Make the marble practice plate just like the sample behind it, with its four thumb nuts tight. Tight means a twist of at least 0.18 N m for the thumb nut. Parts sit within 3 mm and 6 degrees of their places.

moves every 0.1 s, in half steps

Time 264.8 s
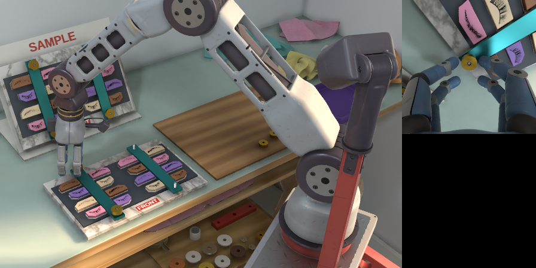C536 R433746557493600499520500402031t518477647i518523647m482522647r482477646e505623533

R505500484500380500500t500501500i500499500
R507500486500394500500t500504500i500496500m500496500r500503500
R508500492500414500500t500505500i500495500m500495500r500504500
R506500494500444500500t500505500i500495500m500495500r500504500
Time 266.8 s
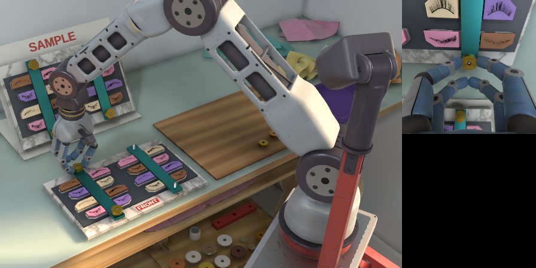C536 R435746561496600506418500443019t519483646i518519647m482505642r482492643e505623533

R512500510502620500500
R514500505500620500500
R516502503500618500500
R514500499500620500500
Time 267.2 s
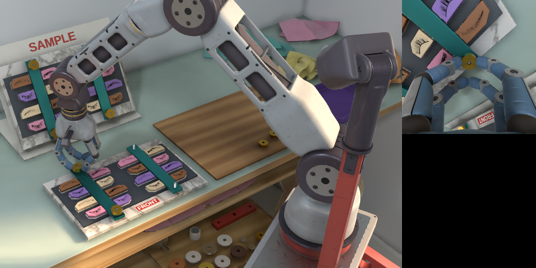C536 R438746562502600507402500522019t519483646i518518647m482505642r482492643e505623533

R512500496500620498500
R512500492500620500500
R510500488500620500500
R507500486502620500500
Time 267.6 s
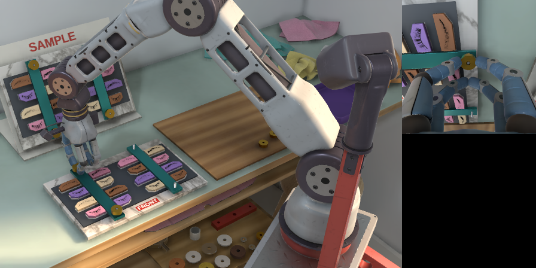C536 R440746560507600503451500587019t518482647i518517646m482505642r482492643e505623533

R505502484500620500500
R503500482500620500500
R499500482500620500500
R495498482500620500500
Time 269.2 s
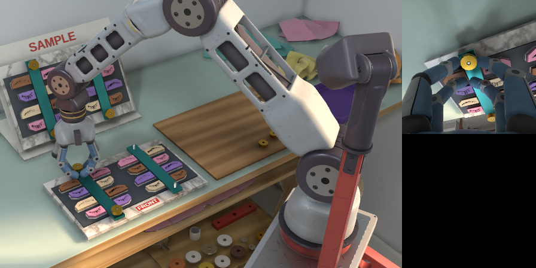C536 R439746554503600494591500542027t518479647i518521647m482509643r482489643e505623533

R514500509500380500500m500512503r500490503
R511502514500380500500t500499500i500501500m500511503r500491503
R509500516500380500500t500501500m500507502r500494502
R505500516500380498500r500496501
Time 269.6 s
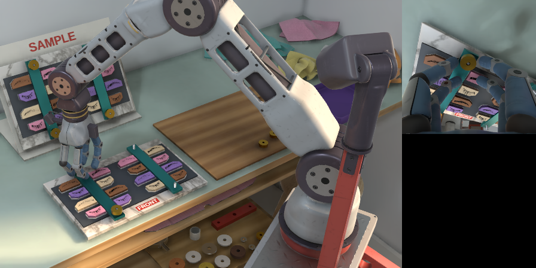C536 R441747557507600498530500595031t518477647i518524647m482521646r482479646e505623533

R503498516500382498500m500503501
R499500516500382500500
R497500516498380500500
R493500514500380500500
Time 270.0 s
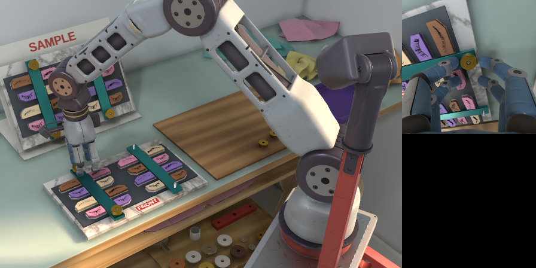C536 R441746560506600503449500586031t518477647i518523647m482523647r482478646e505623533

R489500514500380500500
R486498511500380500500
R484500509500380500500
R484498505500382500500
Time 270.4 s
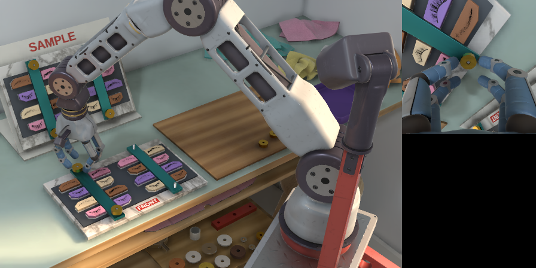C536 R438746562502600507405500530031t518477647i518523647m482523647r482477646e505623533

R484500501500382500500
R484500497500380500500
R484500493500380500500
R488498490500380500500
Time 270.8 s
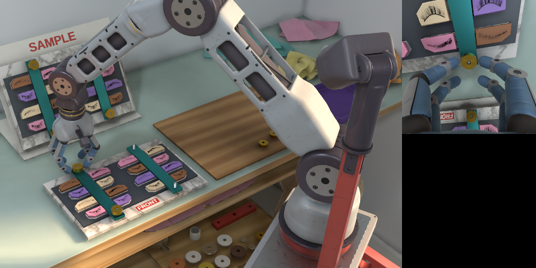C536 R434746561496600506419500442031t518477647i518523647m482523647r482477646e505623533

R490500488500380500500
R491500486500380500500
R493500484500380500500
R497500484500380500500
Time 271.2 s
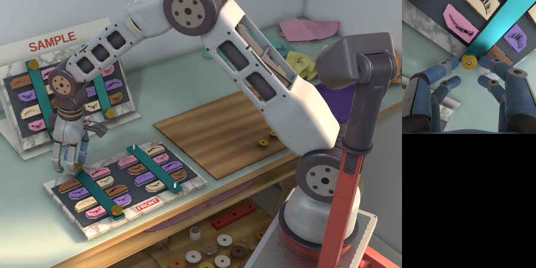C536 R433746558493600501489500401031t518477647i518523647m482523647r482477646e505623533

R501502484500380500500
R505502484500380500500
R507500484500386500500t500502500i500497500m500498500r500502500
R508500488500404500500t500505500i500494500m500495500r500505500
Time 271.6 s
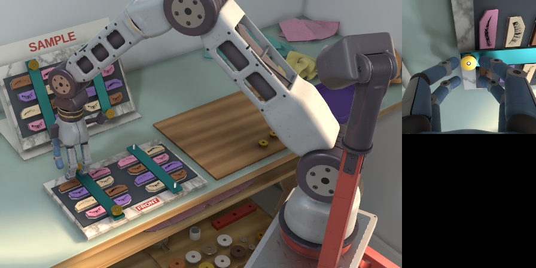C536 R434746555495600496564500423028t518478647i518522647m482522647r482478647e505623533

R508500492500428500500t500505500i500494500
R506500496500460500500t500505500i500494500m500495500r500505500
Rt500502499i500497498m500498499r500501499
Rt500506498i500491497m500494498r500506498
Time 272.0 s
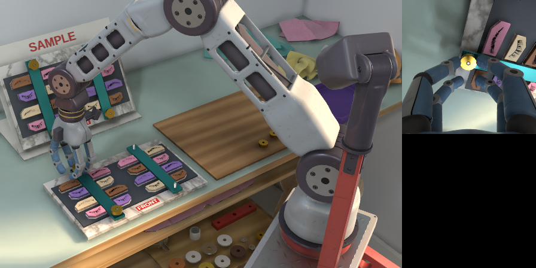C536 R434746554496600495581500441022t519481647i518519647m482517646r482483646e505623533

Rt500510496i500486494m500489495r500511495
Rt500511495i500484494m500488495r500512495
R496500502500514500500t500512496i500484494m500491497r500509497
R494500504500538500500
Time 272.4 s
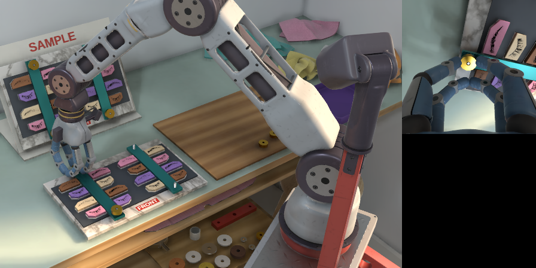C536 R434746554495600495577500436020t519482646i518518646m482507642r482493642e505623533

R490500508500568500500
R490500512500592500500
R491500516500608500500t500509497i500485495m500498500r500502500
R495500516500612500500t500510496i500483494m500497499r500503499
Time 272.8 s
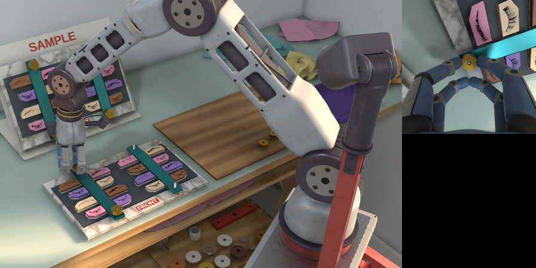C536 R433746557493600498523500403020t519483646i518519647m482507643r482493643e505623533

R497500516500614500500
R501500516500612500500
R505500516502614500500
R509500516502614500500
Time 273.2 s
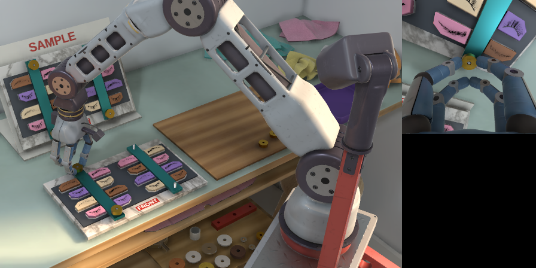C536 R433746560495600504447501415019t519483646i518519647m482507643r482493643e505623533

R511500514502614500500
R512502512500612500500
R514502507500612500500
R516500505500614500500
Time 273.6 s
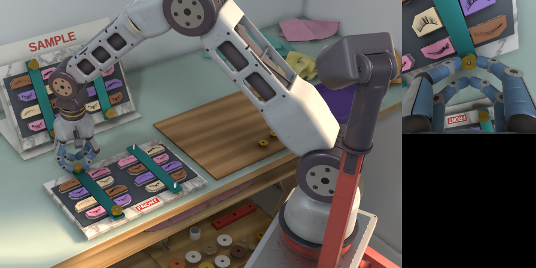C536 R436747562499600507403500478019t519483646i518518647m482507643r482493643e505623533

R514500503502602500500
R512500502502582500500
R508500502500552500500
R504500502500524500500
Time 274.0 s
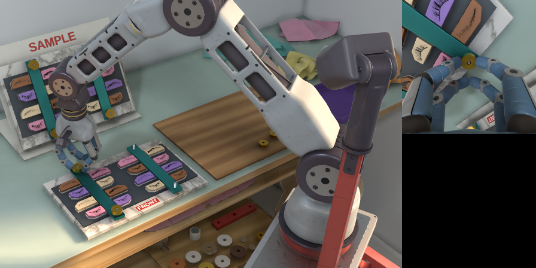C536 R438746562502600507404500527019t519482646i518518647m482507643r482493643e505623533

hold
hold
R500500502500502500500
R504500500500522500500t500517493i500475489m500488494r500512494
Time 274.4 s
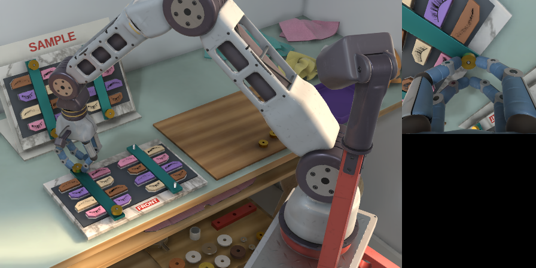C536 R438746562502600507405500530019t519482646i518517647m482507643r482494643e505623533

R508500498500544500500t500525487i500464480m500478486r500522486
R508500496500556500500t500526487m500478486r500522486
R508500496500558500500t500527487i500463479m500477486r500523486
R508500494500560500500
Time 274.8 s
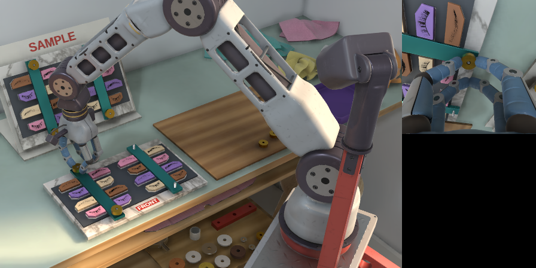C536 R440747561505600506423500564017t519483646i518517646m482505642r482495642e505623533

R506500494500560500500t500524489i500466482m500480489r500520489
R506500494500560500500t500526487i500463479m500477486r500522486
R506498494500558500500t500521491i500470486m500484492r500515492
R506498492500558500500t500517493i500476489m500490495r500510495
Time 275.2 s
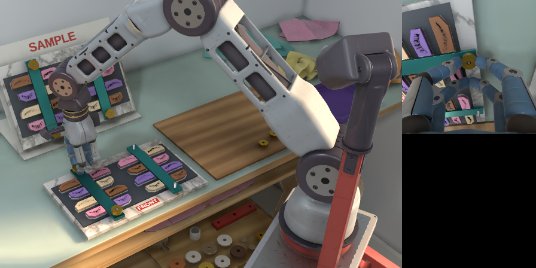C536 R441746560507600503455500589018t519483646i518517647m482505642r482495642e505623533

R504500492500558500500t500513495i500481492m500495498r500505498
R504500492500560500500i500481493
R502500492500560500500
R502498492500560500500
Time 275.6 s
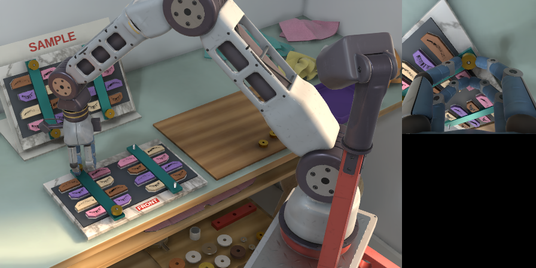C536 R441746558507600501495500600019t518483646i518517647m482506643r482494643e505623533

R500498492500558500500
R500498492500558500500
R500498490500560500500t500516493i500477490m500490495r500509495
R500498490500560500500t500519493i500473488m500487494r500513494
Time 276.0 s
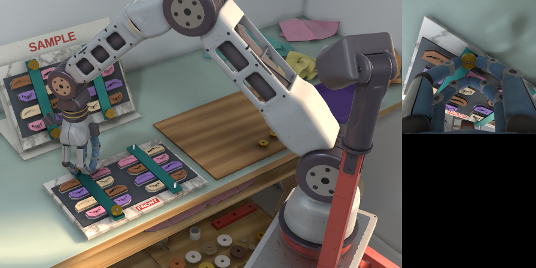C536 R441746556507600498536500593018t518483646i518517647m482506643r482494642e505623533

R498498490500560500500t500521490i500470485m500484491r500516491
R496498492500558500500t501523489i500467483m500481489r500519489
R496498494500558500500t501526487i500464480m500478487r500522487
R496498494500560502500i500463479m500477486r500523486
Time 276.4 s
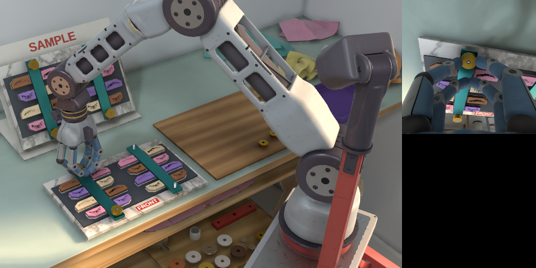C536 R440746554506600495570499572017t517483647i518517647m482505642r482495642e505623533

R496498494500558502500t501527486
R500500500500498500500
hold
hold
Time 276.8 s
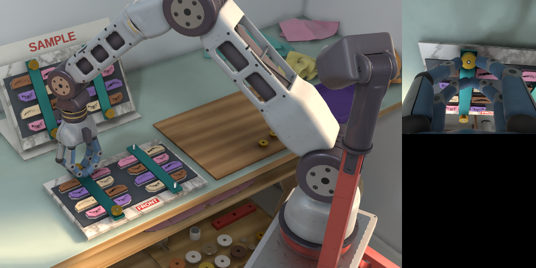C536 R440746554505600495572500569017t518484646i518517647m482505642r482495642e505623533

hold
hold
R496498500500526500500
R492498500500548502500
R494500502500540502500
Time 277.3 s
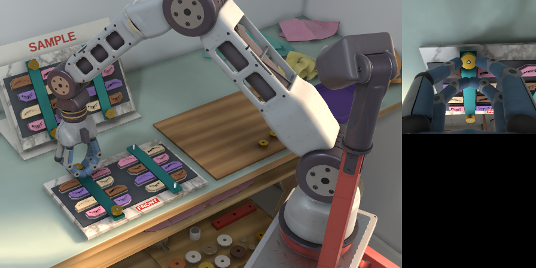C536 R439746554504600494582500557017t517483646i518517647m482505642r482495642e505623533

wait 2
R498498502
hold
R498498502t501514495i499480492m500488494r500512494
R498496500500504500500t500499500i500499500m500499500r500501500
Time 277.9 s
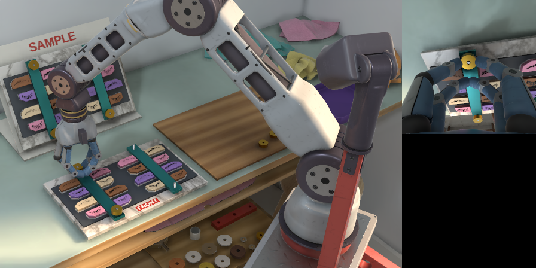C536 R439746554504600494586500551018t516483647i518517647m482506643r482495642e505623533

R498494500i500501500m500501500r500499500
R500490500
R502484500t500500499i500500499m500500499r500500499
R502476500i500500499m500500499r500500499
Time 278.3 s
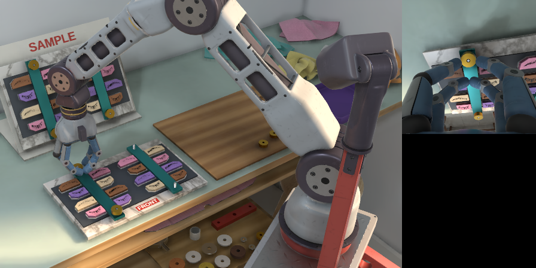C536 R439744554504600494587500550021t516481647i518519647m482507643r482493643e506622533

R500478500t501495500i500504500m500506501r500494501
Rt501493500i500507500m500513503r500486503
Rt502495500m500514503r500486503
Ri500503500m500511503r500489503
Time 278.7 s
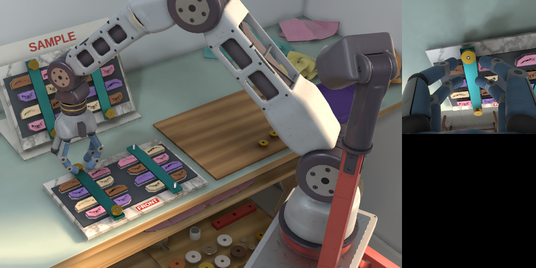C536 R439742554504600494587500550034t518475646i518525647m482520645r482480645e507621532

Rm500507501r500494501
R502498500500496500500t500499500i500501500m500505501r500495501
R506486500500482500500
R514474503500462500500
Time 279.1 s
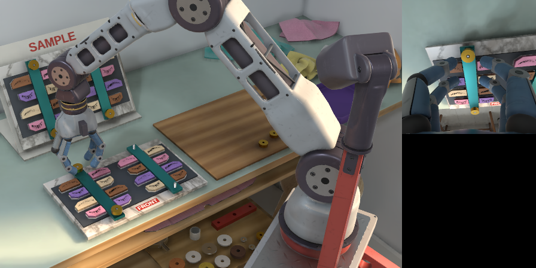C536 R440741554504600494584500554035t518474646i518525647m482525646r482475646e508620532

R537472515500436500500
R563480530500416500500
R592486543500406500500
R610490550500404500500
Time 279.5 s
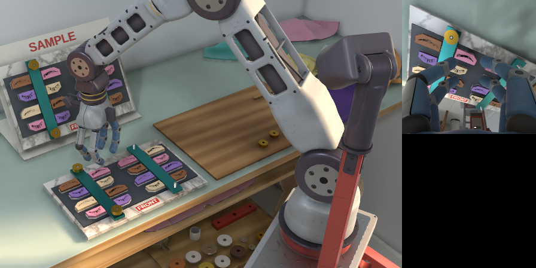C536 R454736560506600497538500593036t518474646i518526647m482526647r482474646e515614533

R620492551500402500500
R624494551502404500500
R626502549502404498500
R626508545500404498500
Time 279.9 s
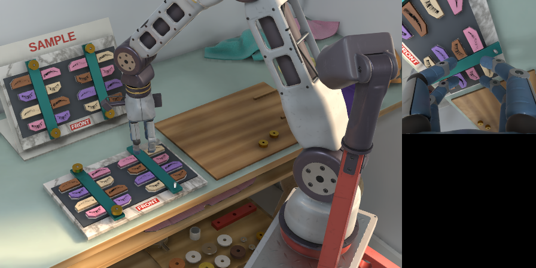C536 R479736570506600502472500596036t518474646i518526647m482526647r482474646e530606535

R624510545500404498500
R624504547500404500500
R620502549502402498500
R616504552502404498500
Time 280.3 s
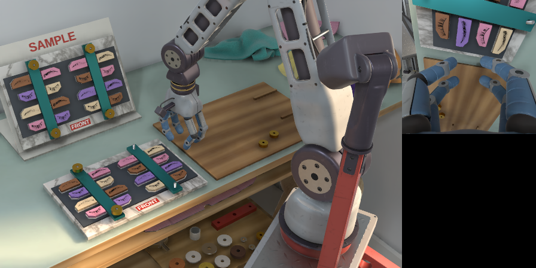C536 R504737580504600506418499557036t518474646i518526647m482526647r482474646e544600536

R610504550502408498500
R608504548500414498500
R604502544500418498500
R600502544500420498500
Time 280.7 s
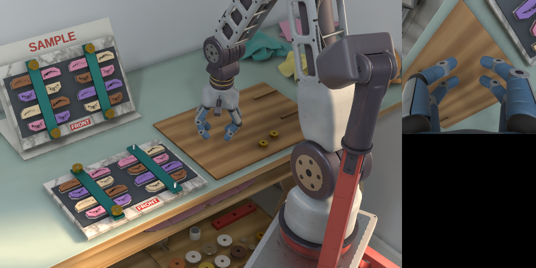C536 R526738589500600507400500502036t518474646i518526647m482526647r482474646e555598539

R598502542502422500500
R596508540502422500500
R594516538502422498500
R581522535502430498500
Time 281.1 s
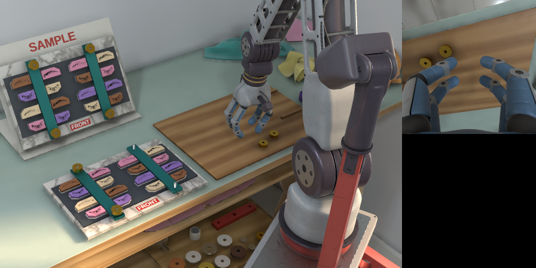C536 R542739596496600507410499456036t518474646i518526647m482526647r482474646e564598543

R569524529500442498500
R543518520500462498500
R518510509
hold
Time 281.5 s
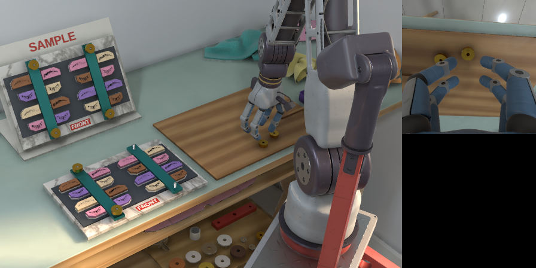C536 R552743600495600505426500432036t518474646i518526647m482526647r482474646e567600549

R500500500
hold
R500504500
R500518500
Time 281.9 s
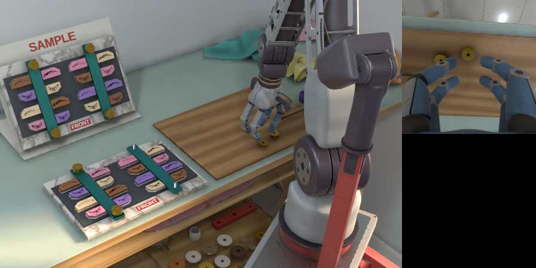C536 R552743600495600505426500432036t518474646i518526647m482526647r482474646e567600549

R502530500
R502536498
R500532498t500502500i500497500m500498500r500502500
R500524500t500505500i500495500m500495500r500506500
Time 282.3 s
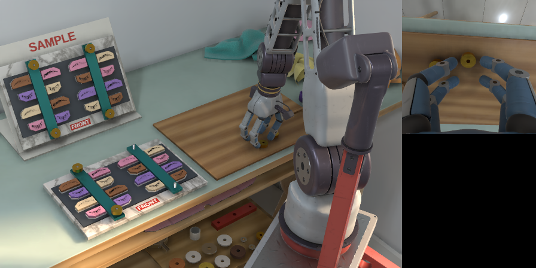C536 R552750600495600505426500432033t518475646i518524647m482525647r482475646e566602555

R500512500t500508500i500495500r500505500
R500504500t500504500i500495500m500495500r500505500
Rt500504500i500495500m500495500r500505500
Rt501500500i500498500m500498500r500502500
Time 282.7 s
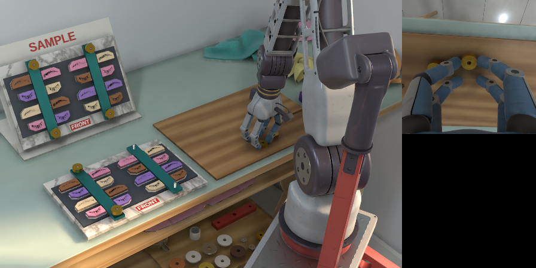C536 R552751600495600505426500432023t518481646i518520647m482519647r482481646e565603556

Rt500503499i500495498m500496498r500504498
Rt500506498i500491497m500493497r500506497
R500490500500492500500r500506498
R498474498500480500500t500507498i500491497m500495499r500505499
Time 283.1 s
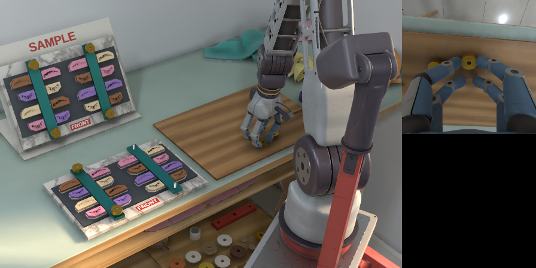C536 R552750600495600505429500430021t518482646i518519646m482513644r482488644e565603556

R490454490502466500500t500507498
R477440479500454500500m500498500r500502500
R454438458500448500500i500490497
R432450439500446500500t500507498m500498500r500501500
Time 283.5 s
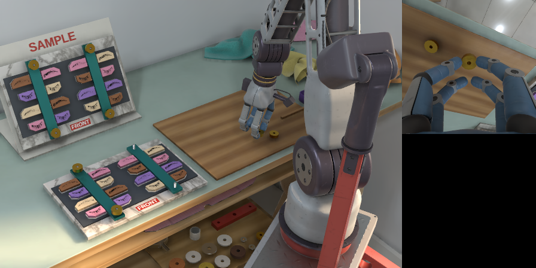C536 R546738594494600504454501411021t518482646i518519646m482510644r482490644e566598544

R419468421500446500500
R417484413498444500500
R412494409498444500500
R408500409498446500500
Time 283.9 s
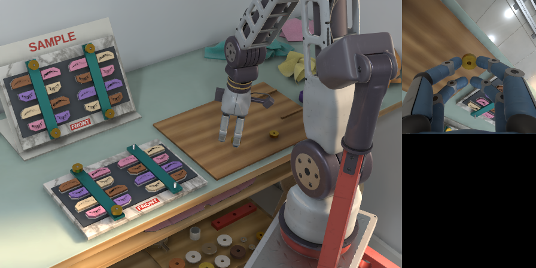C536 R531735579493600502487501401020t518482646i518519646m482509644r482490644e562595532

R409502411500446500500
R413502413498446500500
R413502413498446502500
R411502413498446502500
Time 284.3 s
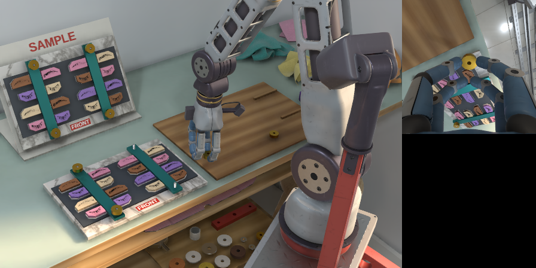C536 R511735559494600499529501404020t518482646i518519646m482509644r482490644e556594526

R409508411498444502500
R407514414498444500500
R419520425498452500500
R438520444498464502500
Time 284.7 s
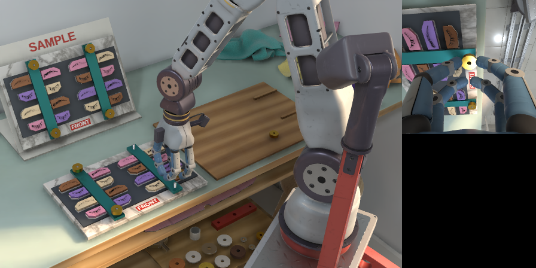C536 R494738543495600497561500420020t518482646i518519646m482509644r482490644e545597523

R463514469498480502500
R484508489
R496502498
hold
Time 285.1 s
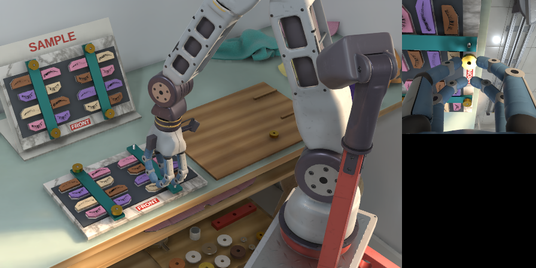C536 R490740540495600496565500424020t518482646i518519646m482509644r482490644e541598523

hold
R510506510
R523510515500498500500
R523514515
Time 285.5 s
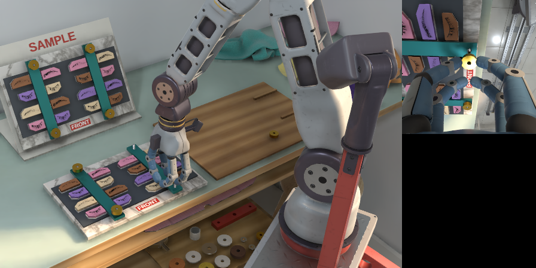C536 R493741542495600496566500425020t518482646i518519646m482509644r482490644e541598524

R514512509
R506510508
R504508504
R502508502
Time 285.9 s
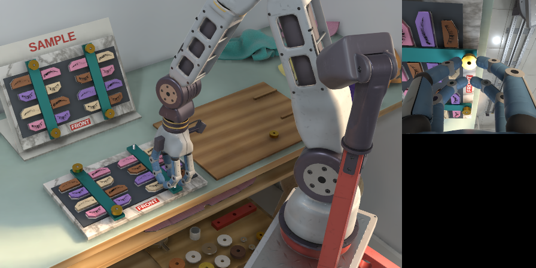C536 R494743544495600496566500425020t518482646i518519646m482509644r482490644e541599525

R502508500
R502506500
R502504498
hold
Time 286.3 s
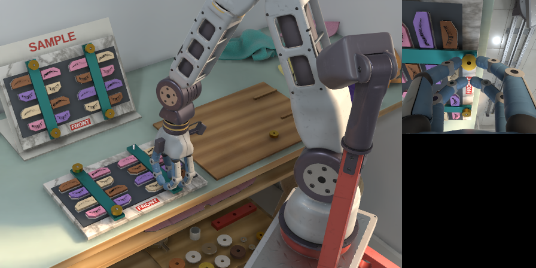C536 R495744544495600496566500425020t518482647i518518646m482509644r482490644e540599526

R500502498t500506498i501492498m500502500r500499500
Rt500507498i501492498m500501500r500500499
Rt500508497i501491497m500500499
Rt500507497i501493497m500501500r500499500
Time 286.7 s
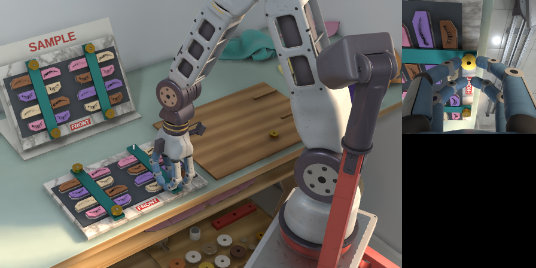C536 R494744543495600496566500425020t518482647i518518647m482509643r482490643e539599526

Rt500505498i501495498m500503501r500497502
R500502500i501495498
R500506500i501494499r500498501
R500506500t500506498i501494498
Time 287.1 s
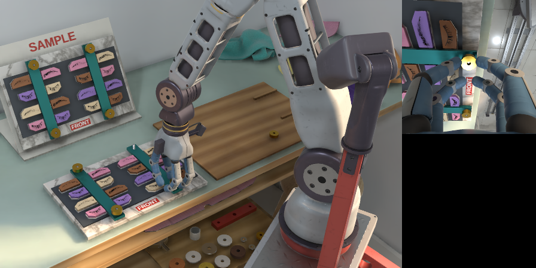C536 R494745544495600496566500425021t518481646i518518647m482512645r482488645e539599526

R498506502500518500500i501494498
R496506506500546500500i501495499
R496506510500574500500t500507497i501494498m500499499r500502499
R496502512500596500500t500508498i501491498m500497499r500503499
